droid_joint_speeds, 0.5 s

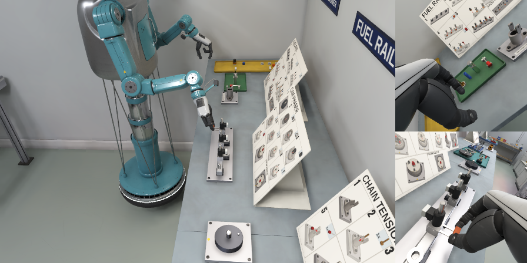R joints 12 13 -2 90 -26 -83 98, 475 -411 936, 35 -3 -94, 0 -100 3, 3, tips 16 35 124, 16 62 125, 7 45 62. L joints 5 12 -20 128 -2 -92 23, 396 168 1024, 1 0 -100, -100 0 -1, 21, tips 15 -22 124, 15 -72 125, 6 -43 74. Torso joints 472. Base. Camera 567 -1508 1704, -12 80 -58, 99 10 -6

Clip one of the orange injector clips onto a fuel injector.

[0.10, -0.01, -0.01, -0.12, -0.01, 0.03, 0.00, 1.00, 0.000, 0.000, 0.000, 0.000, 0.000, 0.000, 0.000, 0.000, 0.000, 0.00, 0.00, 0.00, 0.00, 0.00, 0.00, 0.00, 0.78, 0.000, 0.000, 0.000, 0.000, 0.000, 0.000, 0.000, 0.000, 0.000, 0.000, 0.000, 0.000, 0.000]
